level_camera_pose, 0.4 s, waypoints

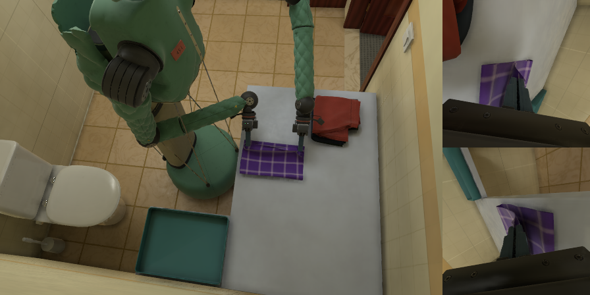R -39 1497 641, -7 58 -81, 11 82 57, 2. L 207 1496 603, -11 58 -81, -9 -82 -57, 2. Base. Camera 1547, -10 92 38, 99 11 0
R490874410493558419511582557002 L552874401489558419491418443002 B500500500

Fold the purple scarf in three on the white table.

R490874412493558419511582557017 L552874403489558419492418443017 B500501500
